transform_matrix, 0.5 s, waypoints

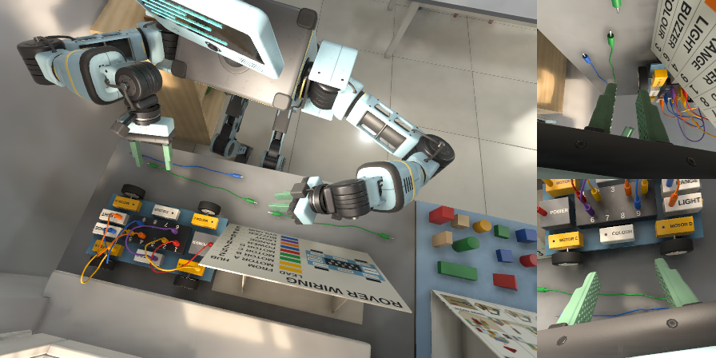R 501 -104 903, 50 13 -86, 24 -97 0, 65. L 475 224 866, 7 -72 -69, 97 -10 21, 25. Base. Camera 713 252 1565, -38 -9 -92, -34 94 5
right matrix: 0.832 0.243 0.499 0.501 0.206 -0.970 0.128 -0.104 0.515 -0.003 -0.857 0.903; gripper: 0.065
left matrix: 0.220 0.973 0.070 0.475 0.687 -0.104 -0.719 0.224 -0.692 0.206 -0.692 0.866; gripper: 0.025
base: 0.000 0.000 0.000

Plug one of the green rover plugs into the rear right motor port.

left matrix: -0.056 0.992 0.113 0.464 0.557 0.125 -0.821 0.258 -0.829 0.016 -0.559 0.832
